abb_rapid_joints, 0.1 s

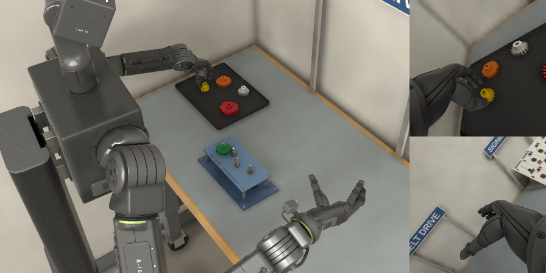R joints -24 34 40 128 82 -35 64, 442 -365 385, 63 78 1, 77 -63 -7, 81, tips 13 -10 103, 18 89 104, 3 89 105, -11 90 102, -24 88 86. L joints 16 47 -23 76 20 -48 48, 536 472 42, 4 4 -100, -87 -49 -6, 31, tips 13 -17 104, 20 -61 106, 5 -62 105, -9 -34 56, -18 -33 50. Torso joints 892. Base. Camera -86 -937 1275, 28 66 -70, 88 -46 -8
T_ROB_R: MoveAbsJ [-24.0,33.5,39.5,128.1,81.9,-35.1,63.7], vmax, fine, tool0;
T_ROB_R: g_MoveTo 80.6;
T_ROB_R: Set_thumb [12.5,-10.3,103.3];
T_ROB_R: Set_index [17.8,89.0,104.3];
T_ROB_R: Set_middle [3.3,89.5,105.3];
T_ROB_R: Set_ring [-10.6,89.9,102.2];
T_ROB_R: Set_little [-23.6,87.9,85.8];
T_ROB_L: MoveAbsJ [15.6,47.1,-23.0,75.6,20.3,-48.4,47.8], vmax, fine, tool0;
T_ROB_L: g_MoveTo 31.5;
T_ROB_L: Set_thumb [12.7,-17.4,104.2];
T_ROB_L: Set_index [20.4,-61.4,105.6];
T_ROB_L: Set_middle [5.5,-61.5,105.1];
T_ROB_L: Set_ring [-8.5,-33.5,55.5];
T_ROB_L: Set_little [-18.2,-32.7,49.8];
Set_torso [891.8];
Set_base [0.0,0.0,0.0];

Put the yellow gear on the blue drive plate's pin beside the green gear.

T_ROB_L: MoveAbsJ [15.8,45.8,-23.3,72.7,20.4,-45.9,47.2], vmax, fine, tool0;
T_ROB_L: g_MoveTo 31.7;
T_ROB_L: Set_thumb [12.8,-17.6,104.2];
T_ROB_L: Set_index [20.4,-61.4,105.5];
T_ROB_L: Set_middle [5.8,-61.9,105.0];
T_ROB_L: Set_ring [-8.6,-33.6,54.9];
T_ROB_L: Set_little [-18.1,-32.7,49.9];
Set_base [-0.1,0.0,0.0];
